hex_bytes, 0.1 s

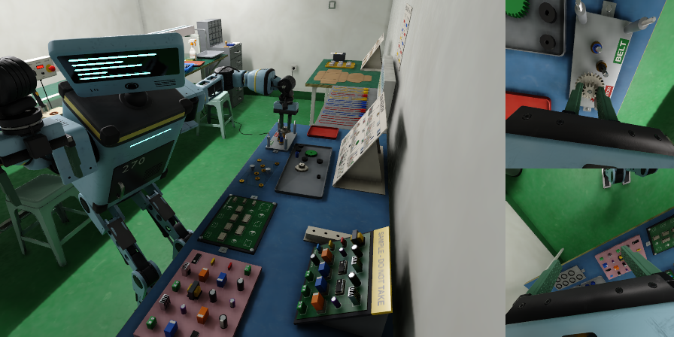R -420 337 525, 0 100 0, 59 0 81, 110. L 147 605 1430, 0 100 0, -92 0 38, 26. Base. Camera 682, -1 51 86, 100 2 0

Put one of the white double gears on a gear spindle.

800800800800800800000800801822800800800FFF800800800
